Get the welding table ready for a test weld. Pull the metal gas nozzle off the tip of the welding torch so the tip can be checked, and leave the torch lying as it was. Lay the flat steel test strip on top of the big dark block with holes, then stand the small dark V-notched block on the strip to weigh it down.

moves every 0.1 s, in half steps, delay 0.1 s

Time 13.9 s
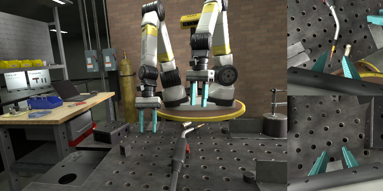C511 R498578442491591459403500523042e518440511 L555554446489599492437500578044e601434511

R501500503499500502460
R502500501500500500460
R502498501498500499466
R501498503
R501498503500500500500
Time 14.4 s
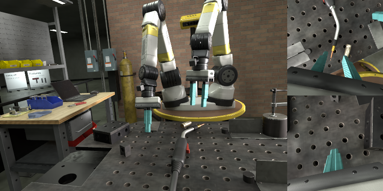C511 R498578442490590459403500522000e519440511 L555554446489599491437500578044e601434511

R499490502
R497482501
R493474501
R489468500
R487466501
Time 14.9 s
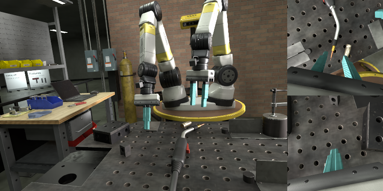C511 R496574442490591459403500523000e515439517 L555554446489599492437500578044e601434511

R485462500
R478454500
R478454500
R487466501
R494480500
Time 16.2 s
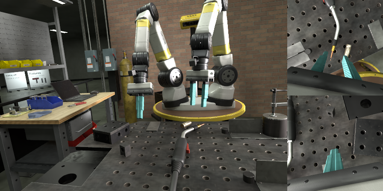C511 R490562442491591459403500523000e511437530 L555554446489599491437500578044e601434511

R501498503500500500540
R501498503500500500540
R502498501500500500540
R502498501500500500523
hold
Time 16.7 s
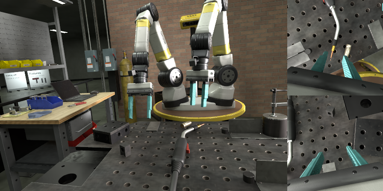C511 R490562442491591459403500522079e511438530 L555554446489599491437500578044e601434511

hold
hold
R507500514503500499500
R519506527507500499500
R534512548514500497500
R548516567521500496500
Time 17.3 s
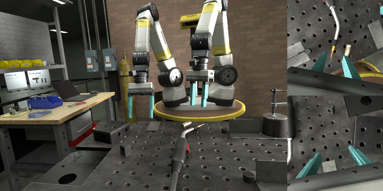C511 R492562444491592461403500523082e512437531 L555554446489599491437500578044e601434511

R553518576523498496500
R552518573521498496500
R539514557517498496500
R526508537512500496500
R512502518
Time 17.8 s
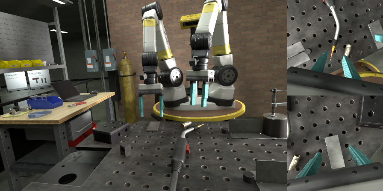C511 R505567462495598478402500522082e519435534 L555554446489599492437500578044e601434511

R504500506
hold
hold
R501506498
R502516496
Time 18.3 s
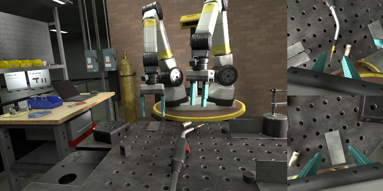C511 R506568464496598481402500522082e519435534 L555554446489599491437500578044e601434511

R500526494
R500530494
R500530496
R500526496
R500522496
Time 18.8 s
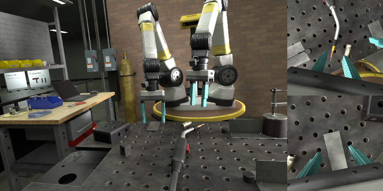C511 R506576462496598481402500522082e511438528 L555554446489599491437500578044e601434511

R500516496
R501508498500498500500
hold
hold
R501498503500500500460
R501500503500500500460
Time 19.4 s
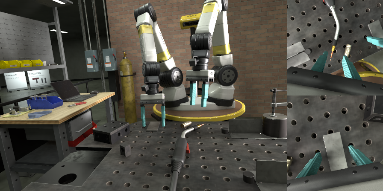C511 R505579461496598481402500521082e508440524 L555554446489599491437500578044e601434511

R502500501499500502460
hold
hold
R501498503500500500460
R501498503500500500460
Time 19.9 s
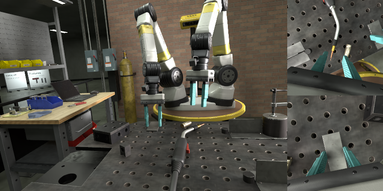C511 R505579461496598481402500521049e508440524 L555554446489599491437500578044e601434511

R502498501500500500490
R502496501500500500490
R500488500500500500490
R496478498
R488462497
R483448495
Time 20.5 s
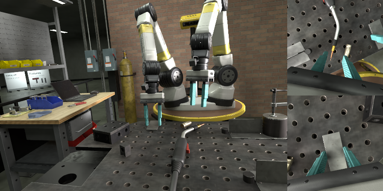C511 R505577461496598481402500521049e509439525 L555554446489599492437500578044e601434511

R478440491
R478442491
R483456493
R489472495
hold
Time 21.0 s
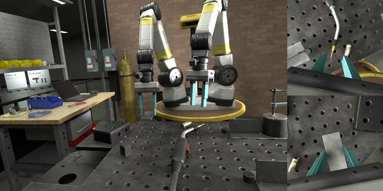C511 R499563458496598482402500521049e516436533 L555554446489599492437500578044e601434511

R499494502
hold
hold
R488498497500504500500
R474498489500508500500
R450498480500512500500
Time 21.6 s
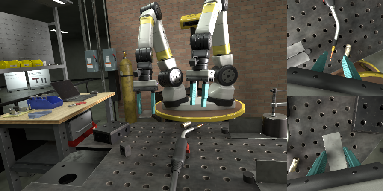C511 R498562458496598482402500522049e516436534 L555554446489599491437500578044e601434511

R430496471500518500500
R415496465500522500500
R407496462497524501500
R409496463499524502500
R417496466499522502500
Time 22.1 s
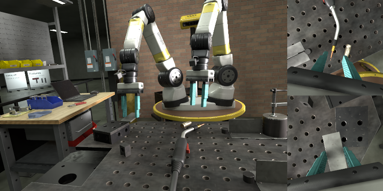C511 R478562449493598483408501539049e504441527 L555554446489599491437500578044e601434511

R436498472499516502500
R454500481499512502500
R468502487499508502500
R478508491499506502500
R485512494
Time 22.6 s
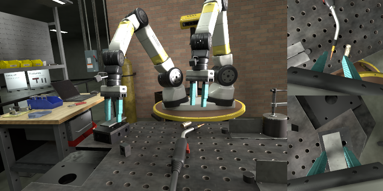C511 R461563442490598484414500552049e495446521 L555554446489599491437500578044e602434511

R494514498500502500500
R500508500
hold
hold
hold
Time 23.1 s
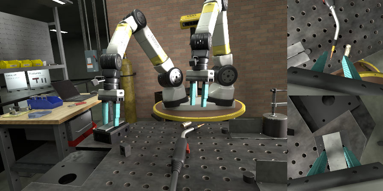C511 R458566441490598484415500553049e493448519 L555554446489599491437500578044e601434511

hold
R502498501500500500526
hold
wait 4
R503496503
R506488502
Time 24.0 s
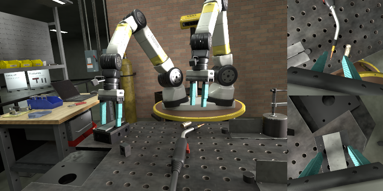C511 R458566441490598484415500553075e492448519 L555554446489599491437500578044e601434511

R506480500497500501500
R513474488493504506500
R522472472488506508500
R530478454484508513500
R530486443482510517485
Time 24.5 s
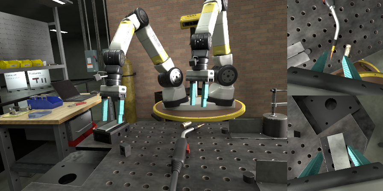C511 R461561438486597480417500555075e497445520 L555554446489599491437500578044e601434511

R533496436480512518500
R532504433477512519500
R534506432477512519500
R534506432477512519500
R534508432477512519500
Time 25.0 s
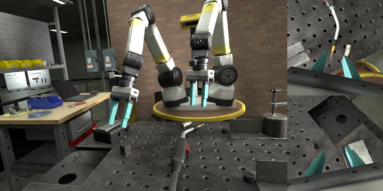C511 R469561420468588465423498564060e506444510 L555554446489599491437500578044e601434511

R533506436478512517500
R530504441480510518500e525520443
R525504450482508517500
R518502462485506511500
R512500477491504507500
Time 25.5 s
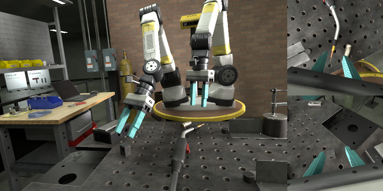C511 R477563403451574454430499572060e514448495 L555554446489599491437500578044e601434511

R506498490
hold
hold
hold
hold
R499508502
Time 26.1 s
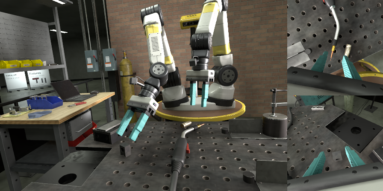C511 R478563400448571452431500573060e515450492 L555554446489599491437500578044e602434511

R498516499
R496526498498498499500
R497530497
R497532497500498500500
R497526497
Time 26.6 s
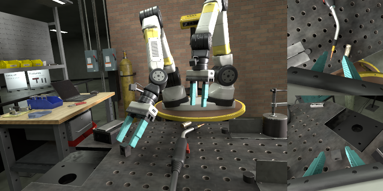C511 R477570399449571451431500572060e514453488 L555554446489599491437500578044e601434511

R496522498
R498516499
R500508500
hold
R501498503
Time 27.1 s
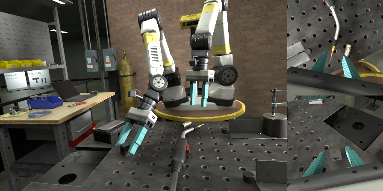C511 R476575398449571451431500572060e512456485 L555554446489599491437500578044e602434511

R501498503500500500460
R501498503500500500460
R501498503500500500460
hold
R502500501500500500460
R502500501500500500467
hold
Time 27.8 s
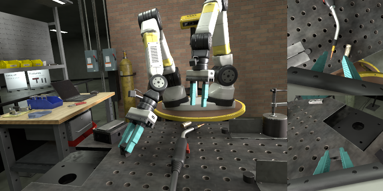C511 R476575398449571451431500572028e512456485 L555554446489599491437500578044e601434511

hold
R501498503
R500490504
R500478506
R495458513
R492442520
R491436527
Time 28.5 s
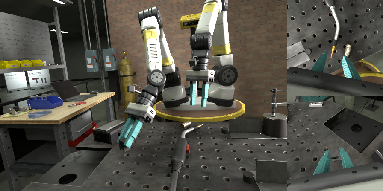C511 R475569400449571451431500572028e513453488 L555554446489599492437500578044e601434511

R491438527
R492452520
R495470513
R498486506
R501494503
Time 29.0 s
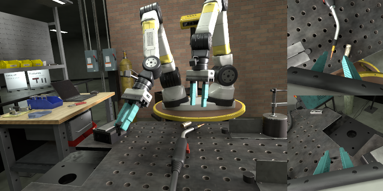C511 R473557405450571451430500572028e515446500 L555554446489599492437500578044e601434511

hold
hold
R497498512499498502500
R489498526
R479496546498494499500
R474496565500490500500
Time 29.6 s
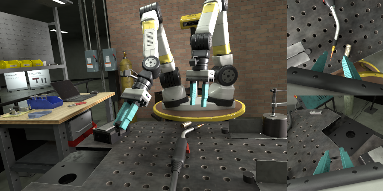C511 R472557407449571451430500571028e515445502 L555554446489599492437500578044e601434511

R467498582500488500500
R465498587500488500500
R465498585500488500500
R468500578500490500500
R476502559500492500500
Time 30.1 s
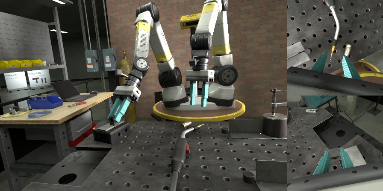C511 R463556428455571445423500564028e511440518 L555554446489599492437500578044e601434511

R483502543502494501500
R487504532502496501500
R492510525500496500500
R496514516
R499516508
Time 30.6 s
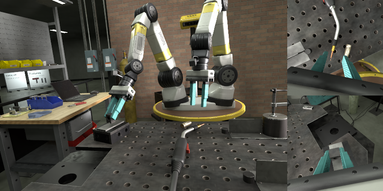C511 R458558439458571443419500559028e509439526 L555554446489599492437500578044e601434511

hold
hold
hold
R502498501
R502498501500500500527
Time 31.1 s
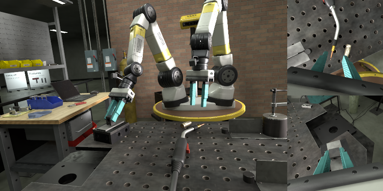C511 R458561440459571443419500559028e507440525 L555554446489599491437500578044e601434511

hold
hold
hold
hold
hold
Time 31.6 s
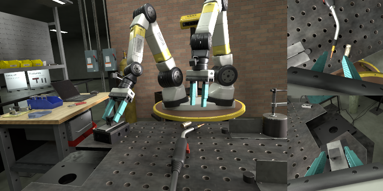C511 R458561440459571443419500559055e507440525 L555554446489599491437500578044e601434511

R503498503
R504490506
R507480509
R511466515
R514452519
R516446524
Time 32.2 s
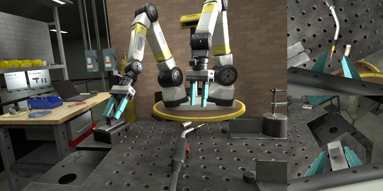C511 R459556442459571443419500559055e511438529 L555554446489599492437500578044e601434511

R520444525
R520442530
R521442532
R518450529
R515462521500500500500
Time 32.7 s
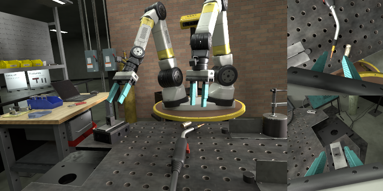C511 R464541449459571443419500559055e526434544 L555554446489599492437500578044e601434511

R513472516500500500500
R512474513
R511476515e564500487
R509478515
R508484512
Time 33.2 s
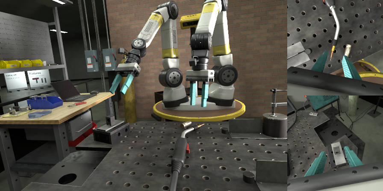C511 R467533453458571443419500559055e544433545 L555554446489599491437500578044e601434511

R506492507
hold
hold
hold
hold
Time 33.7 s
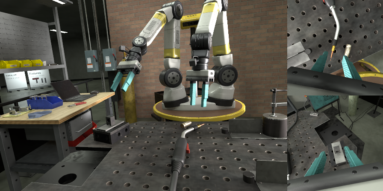C511 R468531454458571443419500559055e549433544 L555554446489599491437500578044e601434511

hold
hold
hold
hold
hold
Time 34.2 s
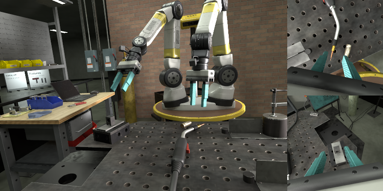C511 R468531454458571443419500559055e549433544 L555554446489599491437500578044e601434511

done
